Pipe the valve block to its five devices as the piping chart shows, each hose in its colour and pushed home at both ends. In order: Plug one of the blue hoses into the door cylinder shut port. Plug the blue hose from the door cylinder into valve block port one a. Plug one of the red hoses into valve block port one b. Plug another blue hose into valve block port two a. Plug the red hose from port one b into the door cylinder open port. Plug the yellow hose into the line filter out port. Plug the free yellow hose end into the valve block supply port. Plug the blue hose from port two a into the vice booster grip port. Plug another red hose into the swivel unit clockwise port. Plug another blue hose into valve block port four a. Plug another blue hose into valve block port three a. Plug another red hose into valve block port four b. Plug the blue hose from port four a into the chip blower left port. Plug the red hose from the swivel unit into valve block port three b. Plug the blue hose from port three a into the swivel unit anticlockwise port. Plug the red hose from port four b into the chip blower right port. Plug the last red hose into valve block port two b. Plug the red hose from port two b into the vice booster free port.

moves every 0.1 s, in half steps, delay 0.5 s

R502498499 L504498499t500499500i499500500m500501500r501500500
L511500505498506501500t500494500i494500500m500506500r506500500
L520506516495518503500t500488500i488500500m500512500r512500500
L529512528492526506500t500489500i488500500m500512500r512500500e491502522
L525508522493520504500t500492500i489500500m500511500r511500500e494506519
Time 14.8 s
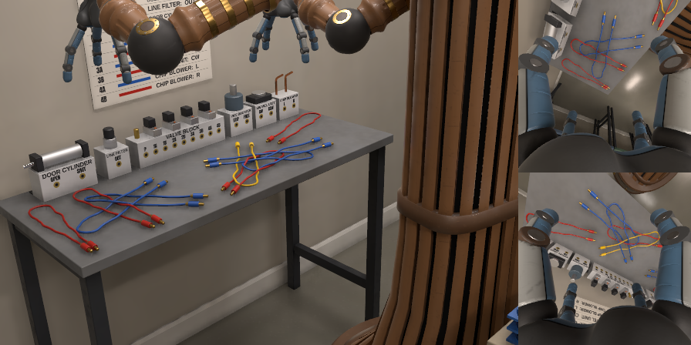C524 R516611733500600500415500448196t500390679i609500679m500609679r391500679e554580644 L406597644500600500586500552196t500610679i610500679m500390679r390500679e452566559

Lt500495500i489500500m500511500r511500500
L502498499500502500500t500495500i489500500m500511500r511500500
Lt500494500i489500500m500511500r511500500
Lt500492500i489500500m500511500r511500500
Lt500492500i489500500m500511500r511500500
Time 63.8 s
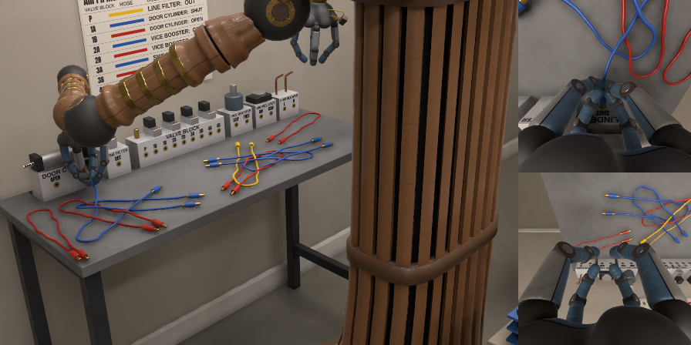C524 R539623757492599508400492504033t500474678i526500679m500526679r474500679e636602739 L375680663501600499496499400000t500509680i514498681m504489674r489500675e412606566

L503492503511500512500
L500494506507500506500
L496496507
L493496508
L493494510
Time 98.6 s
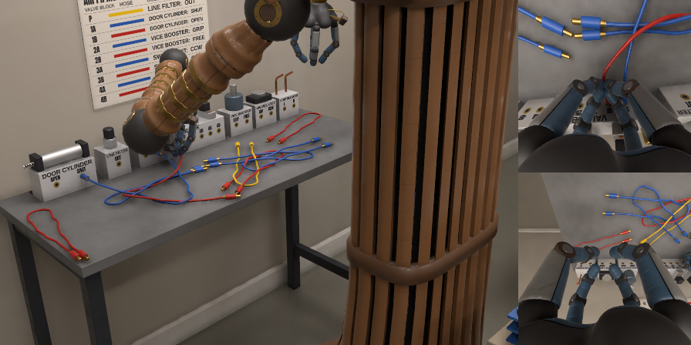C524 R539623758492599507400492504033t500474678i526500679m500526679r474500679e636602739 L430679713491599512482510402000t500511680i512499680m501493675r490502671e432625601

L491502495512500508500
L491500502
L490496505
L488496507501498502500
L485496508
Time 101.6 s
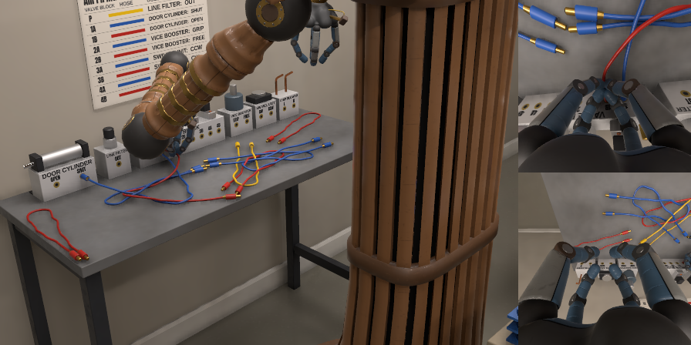C524 R539623758492599507400492504033t500474678i526500679m500526679r474500679e636602739 L428680714487597519481516403000t500513680i512500680m502493674r491501670e432626597

L502498499485484487500t500499500r489497504
L501502498483484487500
L499506498488488490500i499500500
L496506499r495498502
Lr496498501
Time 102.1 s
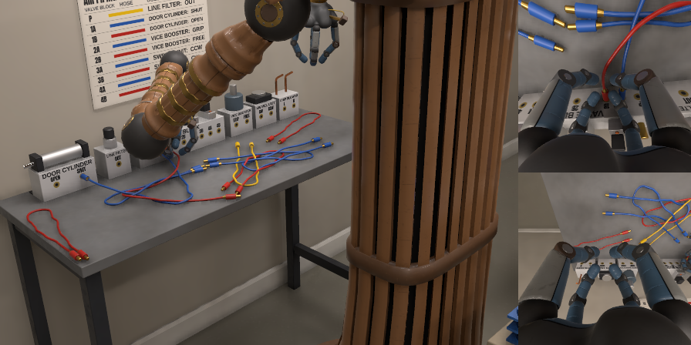C524 R539623758492599508400492504033t500474678i526500679m500526679r474500679e636602739 L428679714487598518484516403034t500527679i528500678m500473679r476501678e432626598

hold
Lr496498501
Lr497498501
Lt500497500i497500500m500503500r502499500
L497504497t500495500i495500500m500505500r506500499
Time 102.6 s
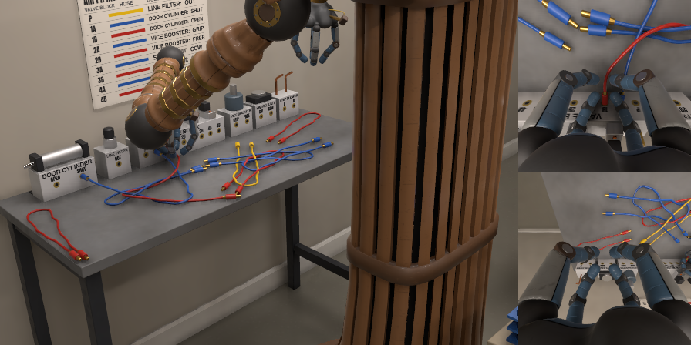C524 R539623758492599508400492504033t500474678i526500679m500526679r474500679e636602739 L429679713493600507496507400033t500526679i527500679m500474679r471500680e433623605

Lt500495500i494500500r507500499
Lt500495500i494500500m500505500r506500500
Lt500495500i494500500m499505500r505500500
Lt500495500i494500500m499505500r506500500
Lt500495500i494500499m499506499r507500499
Lt500495500i493500499m499507499r507500499
Lt500494499i493500499m499506499r502499499
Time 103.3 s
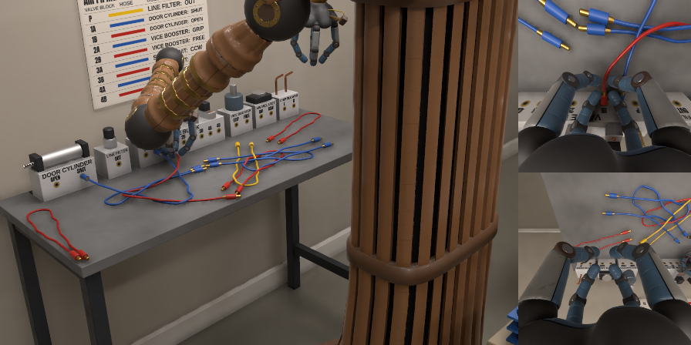C524 R539623758492599507400492504033t500474678i526500679m500526679r474500679e636602739 L428680713493600507496506400025t500522679i522500679m501477679r477500679e433623605

Lt500493499i492500499m499501499
Lt500496499i496500498m499503499r503499499
Lt500487492i481500488m499519490r519499490
Lt500477484i466501476m499533479r533499479
Lt500470478i457501466m499542468r540499469
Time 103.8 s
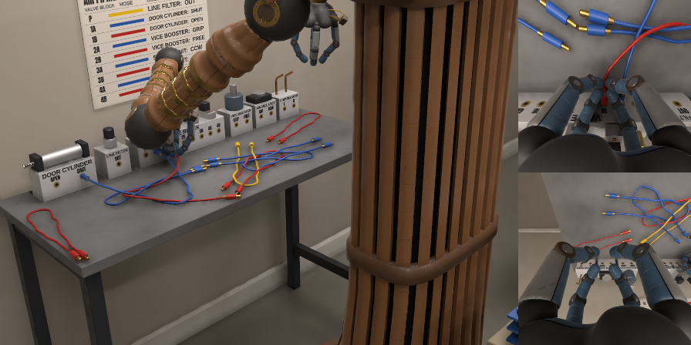C524 R539623758492599508400492504033t500474678i526500679m500526679r474500679e636602739 L428680713494600506496506400013t500516680i516500680m501483680r484501680e433623605

Lt500471479
Lt500471480i458500467m499540469r537498471
hold
hold
L500498500503500503500
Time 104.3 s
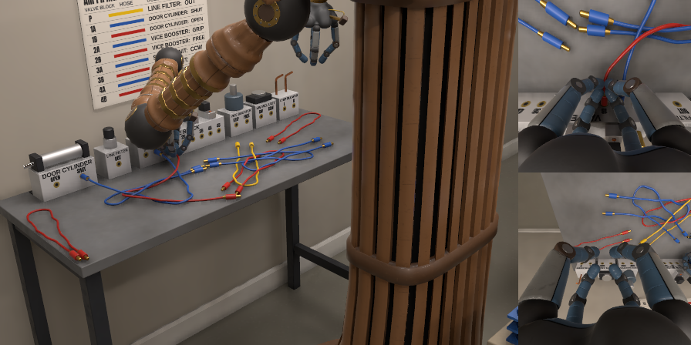C524 R539623758492599507400492504033t500474678i526500679m500526679r474500679e636602739 L428680713494600506496506400008t500513679i514500680m501485679r488502678e433623605

L500498500507500506500
L498498499
L496500501
L494500505
L494498507m497538470
L494498507
L492500506
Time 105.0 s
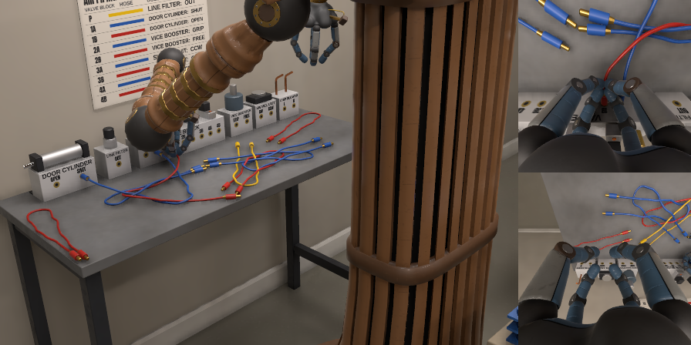C524 R539623757492599507400492504033t500474678i526500679m500526679r474500679e636602739 L428680713492599508496508400006t500513680i513500680m502487678r490502678e433624604

L491498508
L491498508504500501500m496536471
Lt500470479
hold
hold
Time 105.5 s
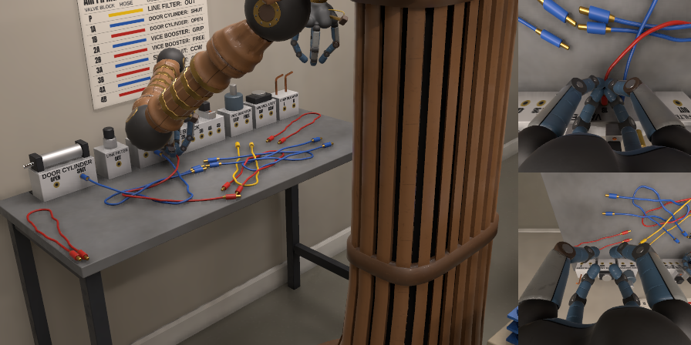C524 R539623757492599508400492504033t500474678i526500679m500526679r474500679e636602739 L428680714492599508496508400005t500513680i513501680m504489678r491503677e433624604

L498498499t500473481i462498471m496531475r530497476
L502498492t500489491i480498485m496514488r513497489
L502498494t500509499i504498496m496492499r491497499
L503494497t500514501i512499499m496485502r483497502
L507476490498500499500t500514501i513499500m495483503r482496503
L515460479497502497500m498488502r486498503e487484502
